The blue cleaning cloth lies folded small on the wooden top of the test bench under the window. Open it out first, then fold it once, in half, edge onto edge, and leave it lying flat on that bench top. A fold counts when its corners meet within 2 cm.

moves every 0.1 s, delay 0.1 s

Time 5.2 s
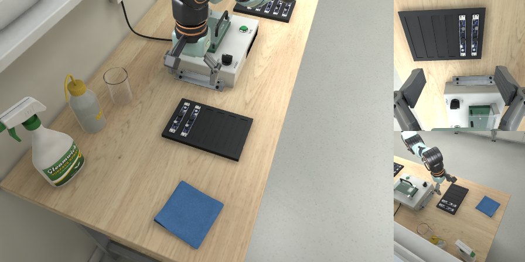C554 R496626382500600500407500537096e551590431

hold
B499498504
B498493516
B497486531
B496479545
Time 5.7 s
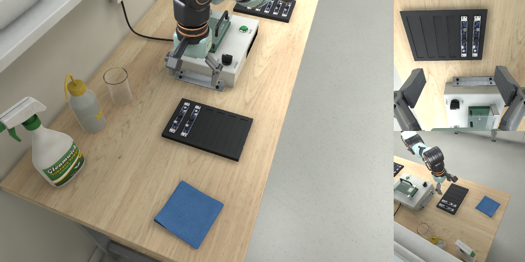C554 R497626381500600500406500534096e551590431

B495474556
B494470565
B494468569
B494467570
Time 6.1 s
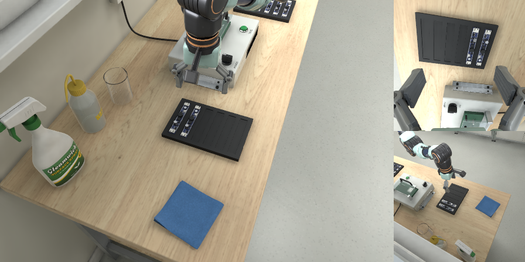C554 R503626371500600500401500514096e545590431

B494469567
B494473559
B495478548
B496483537
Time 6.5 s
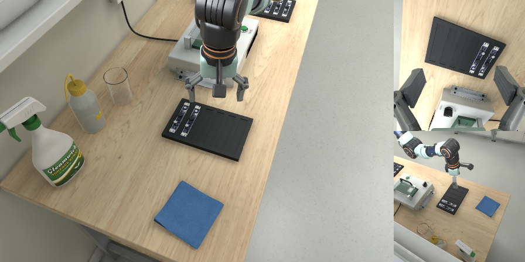C554 R510626363500600500400500495096e541590430

B498490522
hold
hold
hold
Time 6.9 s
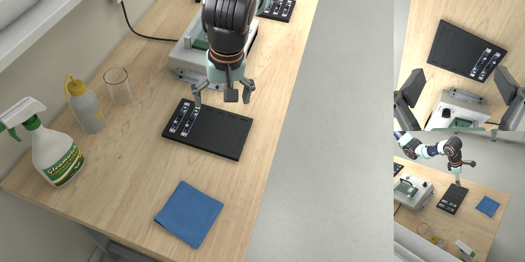C554 R512626362500600500400500491096e540590430

hold
hold
R494495484498507500491
R487489468497514501482
R484486461496516501500
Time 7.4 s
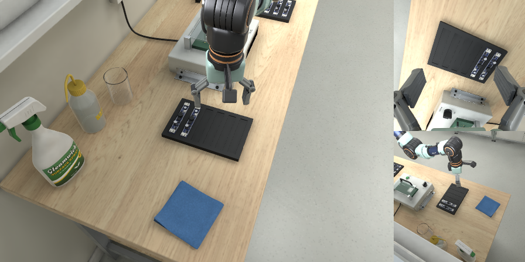C554 R510625357500600498400500499095e538586425

R486487462496517501477
R485487463495517501500
R485487462495517502491
R485487463495517502500
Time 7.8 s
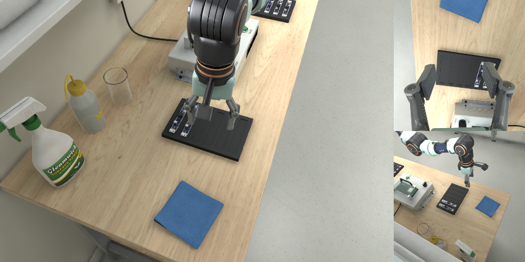C554 R504619341497600493403499525067e533574412

R486487462495516501487
R485487462495516501500
R485487464495516502500
R491492479497510501500
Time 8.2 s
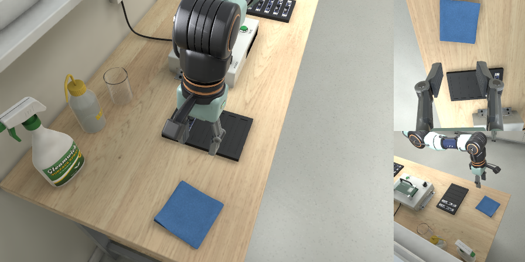C554 R497614324493599488412500548050e529556400

R497497493
hold
hold
R500501500
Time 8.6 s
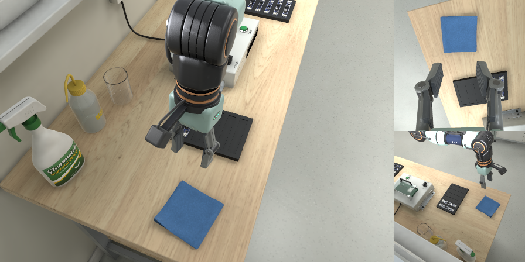C554 R496613320492599487415500553050e529553399

R500505500e501506501
R500510500e500512500
R500515500e500517500
R499519499e500520500
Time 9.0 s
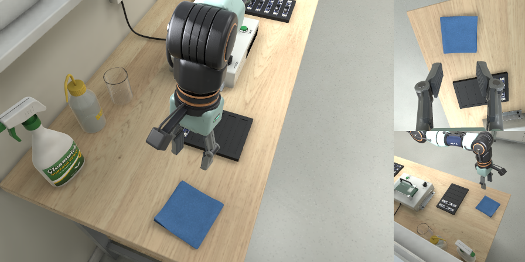C554 R496615321492599487415500553050e529555399

R500524500e500522500
R500527500e500522500
R500526500e500522500
R500524500e500523500
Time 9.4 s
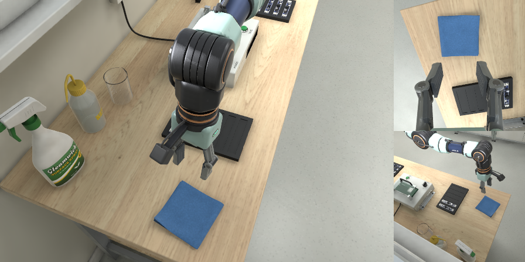C554 R496625320492599487415500553050e529564399

R500522500e501523501
R500522500e501522500
R500521500e500522500
R500521500e500522500
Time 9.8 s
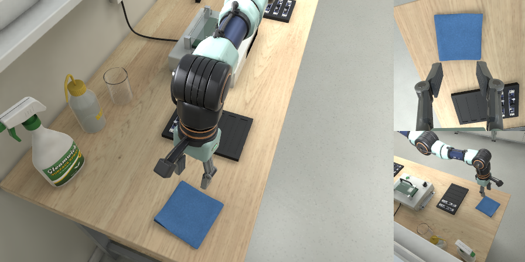C554 R496637320492599487415500553050e529577399

R500521500e500521500
R500521499e500521500
R500523500e500523500
R500522500e500522500
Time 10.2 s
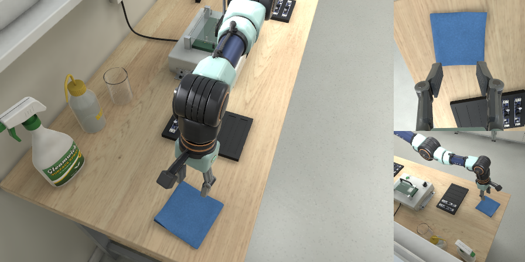C554 R496645320492599487415500553050e529584399

R500521500e500522500
R500521500e500522500
R500522500e500523500
R500522500e500522500
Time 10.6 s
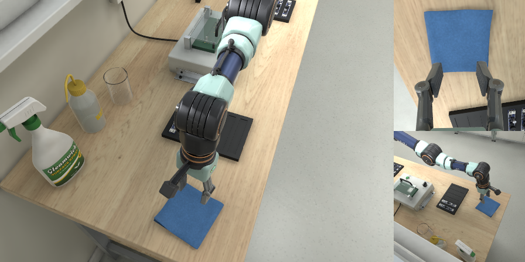C554 R496655320492599487415500553050e529594399

R500520500e500523500
R500516500e500523501
R500512500e500517500
R500507500
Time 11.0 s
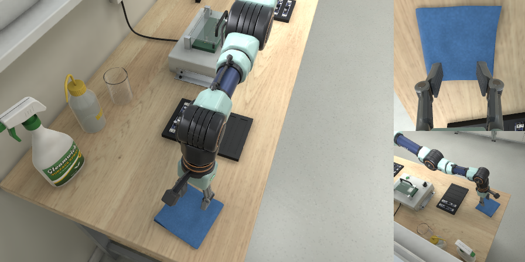C554 R496664320492599487415500553050e529605399

hold
hold
hold
hold
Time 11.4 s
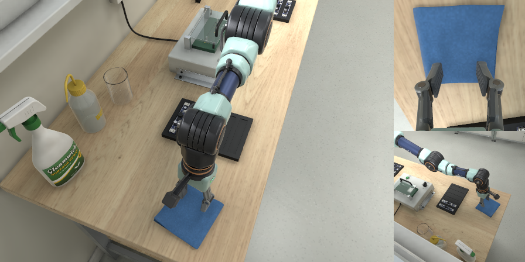C554 R496665320492599487415500553050e529605399

hold
R500503500
R500505500
R500506500
R500506500
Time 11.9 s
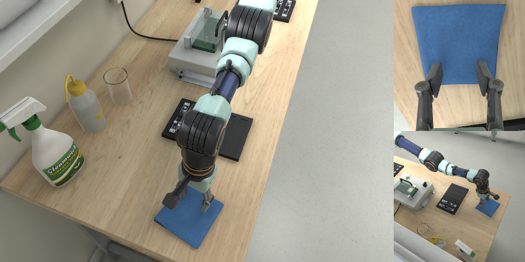C554 R496667320492599487415500553050e529605399

R499505500
R499506501
R500506500
R500506500
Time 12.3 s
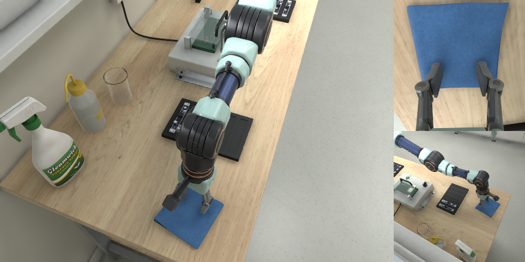C554 R496669321492599487415500553050e529605399

R500505500
R500505500
R500506500500501501500
R500500501500500500500
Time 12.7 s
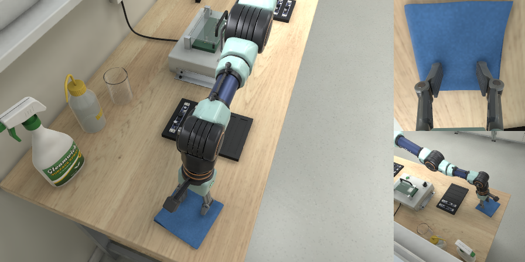C554 R496671320492599487415500553051e528604399

hold
hold
hold
hold
hold
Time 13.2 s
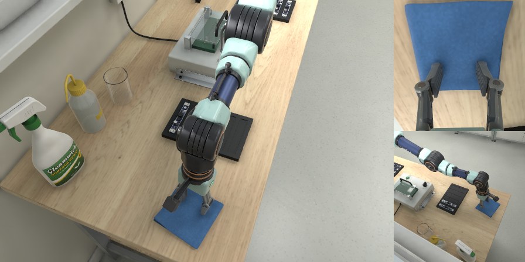C554 R496671321492599487415500553050e528605399

R502501501500504500500
R507502503501510500500
R510503504503515499500
R511503505504516497500
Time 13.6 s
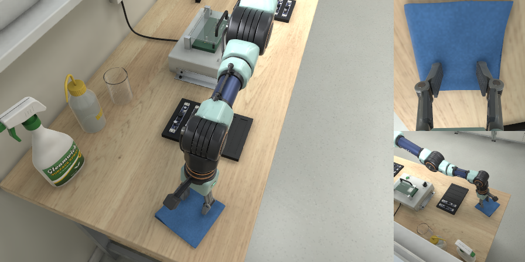C554 R497671321491599489421500561050e530606399

R511503505504516496500
R512503506504516495500
R512503506504516495500
R512503506504516495500
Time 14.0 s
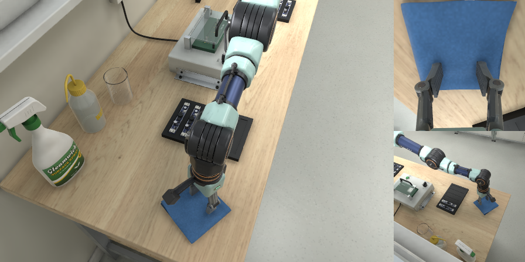C554 R502671323496600497441500581050e530600396

R512502506503516496500
R511502506501516498500
R511502507500516499500
R511502506500517499500
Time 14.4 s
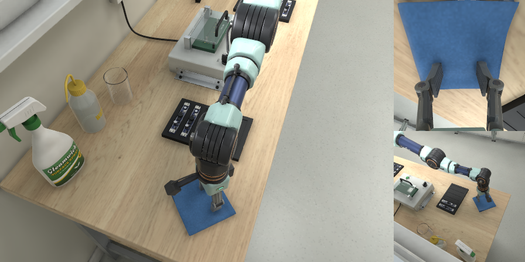C554 R507671325499600499462500593050e532606398

R511503505501517500500
R511503505501517500500
R512502506500517499500
R511503506500517499500
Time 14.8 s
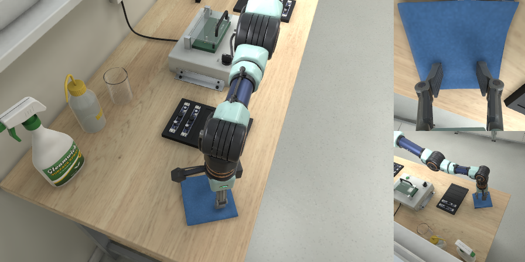C554 R511671327499600500487500599050e535612400

R510503506500517500500
R510502506500517500500
R511502506500517500500
R510502505500516499500
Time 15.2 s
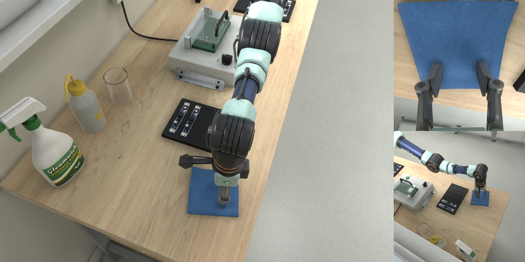C554 R515671329499600499510501599050e537616403

R509503505500516499500
R509502505501517500500
R508502504501514500500
R504502503500507500500
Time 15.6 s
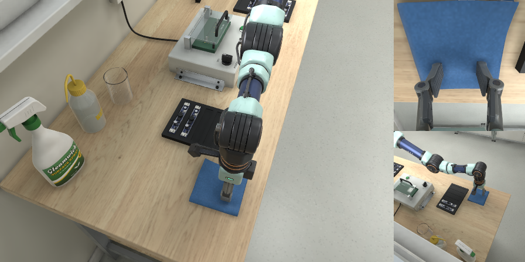C554 R519671331499600500536500593050e539620405

hold
R501502501
hold
R499496503500500500495
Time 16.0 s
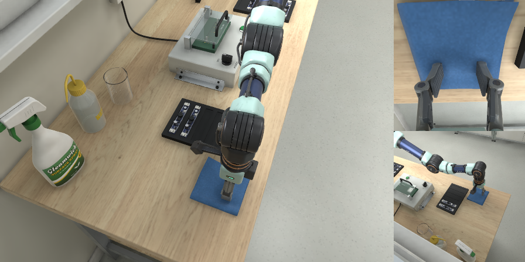C554 R519671331499600500538501593050e540621405

R497486509499500500500
R492483518497500501481
R485490531495500501500
R483500538495499501484
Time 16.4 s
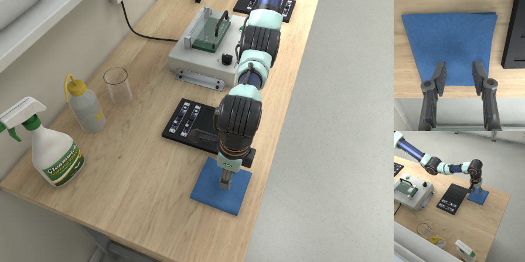C554 R516665337498600496538505593033e539625409

R485508533496499501500
R490509521497500501500
R495505509
hold
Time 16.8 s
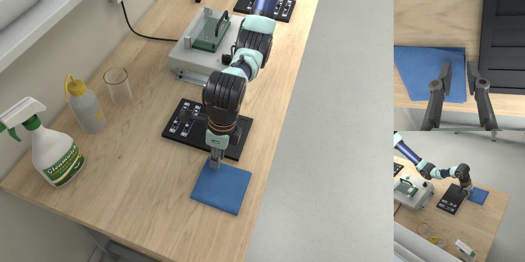C554 R511668350497599489537511592023e539637422

hold
hold
R500502501
R500504500
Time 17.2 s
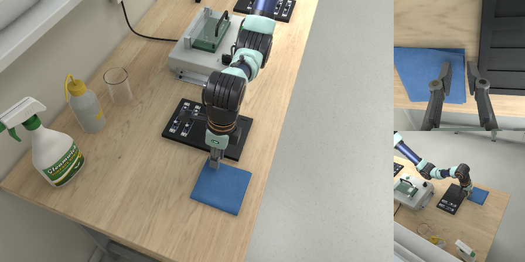C554 R511668349496599490537511592023e539637422

R500506500500500501500
R500505500500500501493
R500503499
R499501497500500500487
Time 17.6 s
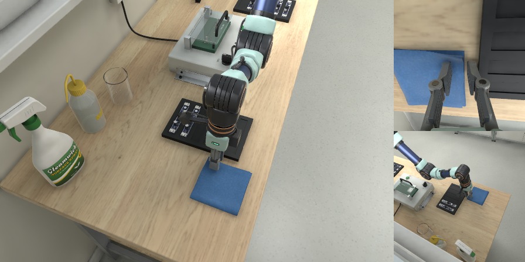C554 R511670349496599490537511592017e539638423

R498500496
R498499496500500500496
R499499496
R499499496
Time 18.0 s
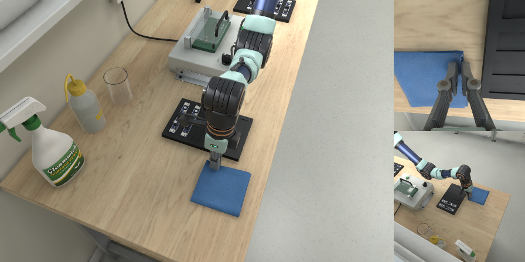C554 R510670347496599490537511592003e538636421

hold
R499501499
hold
hold
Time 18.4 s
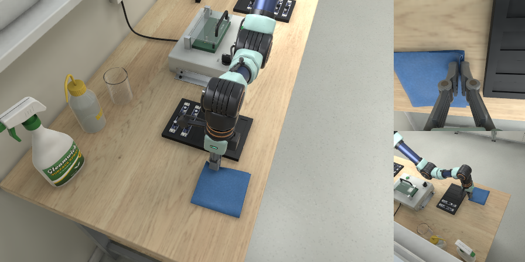C554 R510670347496599490537511592003e538636420

R500499500
R500496499
R500493498
R499491498
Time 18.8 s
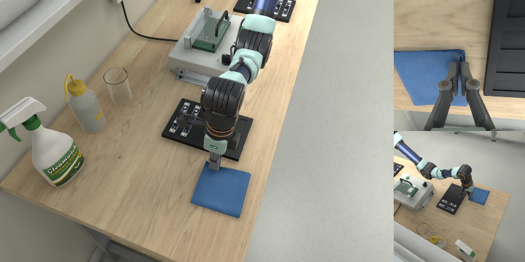C554 R510668346496599490537511592003e538635420

R499494499
hold
hold
hold
R500500501499500500511
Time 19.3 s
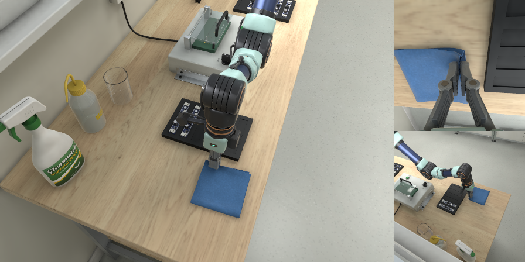C554 R509667346496599490537511592003e538635419

R500501502499500500520
R500502503
R500502502
hold
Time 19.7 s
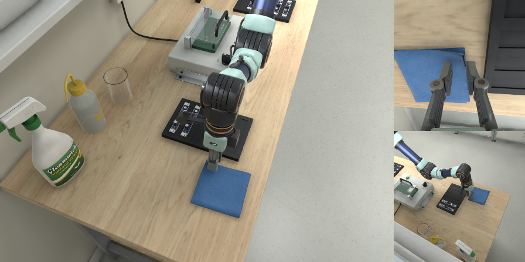C554 R509667347496599489537512592023e538636420

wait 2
R500501501
R499502501
R499503501
R500504501
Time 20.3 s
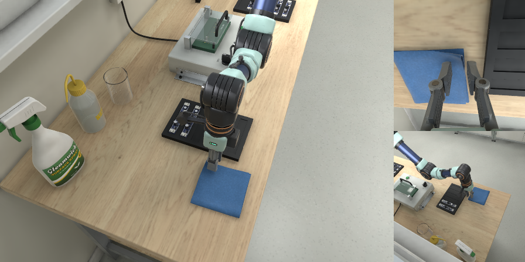C554 R509668347496599489537512592023e538636421

R500505500
R500505500500500500493
R500502499
R499500497500500500488
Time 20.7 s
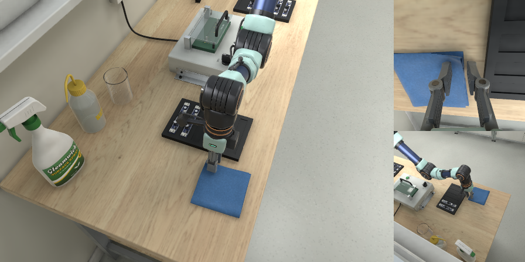C554 R509670347496599489537512592022e538636421

R498499496
R498500496500500500495
R499500497
R499499496
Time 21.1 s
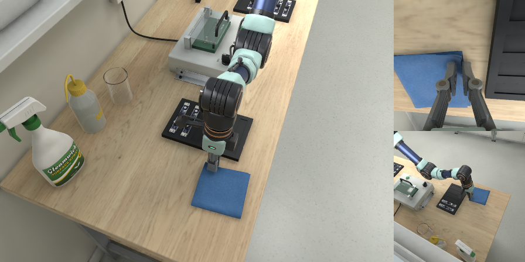C554 R509670346496599489537511592003e537635420

R499500497
hold
hold
R500500500
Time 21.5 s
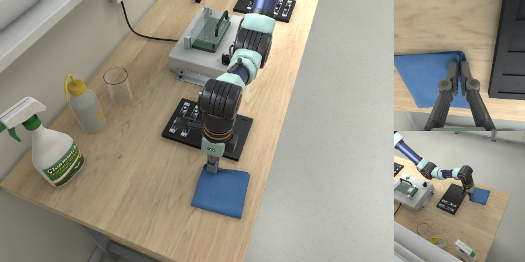C554 R508669345496599489537512592003e537635419

R500498500
R500496499
R499493498
R499491498
